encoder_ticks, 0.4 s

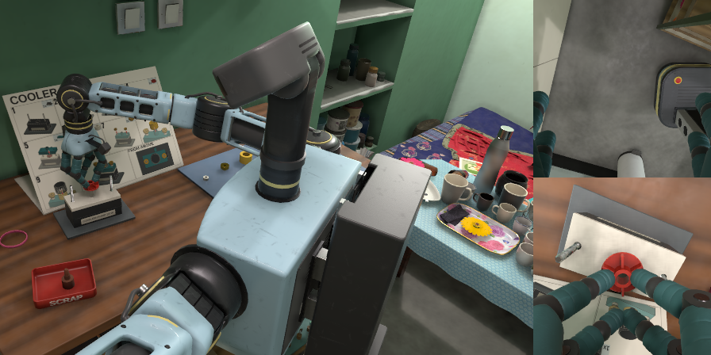R joints 84 19 -73 55 -104 98 130, 605 -155 116, 0 -1 -100, 10 99 -1, 11, tips 19 -13 131, 19 14 132, -19 7 131, -19 -5 131. L joints 31 119 -26 111 -64 88 -83, 337 472 221, 0 0 -100, 0 -100 0, 112, tips 19 66 131, 19 -66 131, -19 -66 131, -19 66 131. Torso joints 634. Base. Camera -160 576 811, 32 -78 -55, -89 -44 11
2999,2265,1212,2672,867,3166,3522,11,19,-13,131,19,14,132,-19,7,131,-19,-5,131,2395,3405,1750,3315,1320,3046,1099,112,19,66,131,19,-66,131,-19,-66,131,-19,66,131,634,0,0,2048

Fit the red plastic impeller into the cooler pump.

2998,2270,1212,2675,867,3165,3521,0,19,-5,129,19,0,126,-19,-1,127,-19,4,127,2395,3405,1750,3315,1320,3046,1100,112,19,66,131,19,-66,131,-19,-66,131,-19,66,131,634,0,0,2048
